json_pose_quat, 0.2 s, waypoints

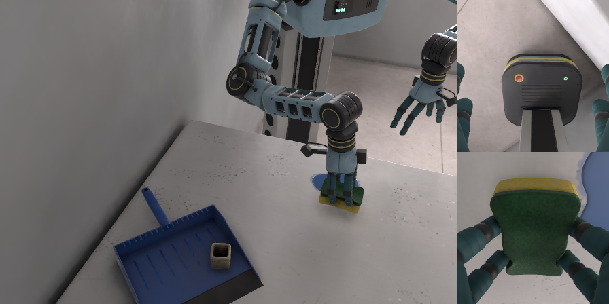R 534 -294 63, 15 12 -98, -70 71 -2, 45, tips 19 -30 132, 19 31 132, -19 31 132, -19 -31 132. L 410 51 82, 0 0 -100, 0 -100 0, 112, tips 19 66 131, 19 -66 131, -19 -66 131, -19 66 131. Camera 1074 -856 789, -69 33 -64, 43 90 0
{"right": {"position": [0.534, -0.294, 0.063], "rotation": [0.092, -0.380, 0.920, 0.025], "gripper": 0.045, "thumb": [0.019, -0.030, 0.132], "index": [0.019, 0.031, 0.132], "middle": [-0.019, 0.031, 0.132], "ring": [-0.019, -0.031, 0.132]}, "left": {"position": [0.410, 0.051, 0.082], "rotation": [0.001, -1.000, 0.000, 0.002], "gripper": 0.112, "thumb": [0.019, 0.066, 0.131], "index": [0.019, -0.066, 0.131], "middle": [-0.019, -0.066, 0.131], "ring": [-0.019, 0.066, 0.131]}}

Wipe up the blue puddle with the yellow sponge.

{"right": {"position": [0.502, -0.264, 0.062], "rotation": [0.093, -0.281, 0.955, 0.024], "gripper": 0.030, "thumb": [0.019, -0.026, 0.131], "index": [0.019, 0.025, 0.131], "middle": [-0.019, 0.027, 0.131], "ring": [-0.019, -0.026, 0.131]}, "left": {"rotation": [0.000, -1.000, 0.000, 0.001]}}
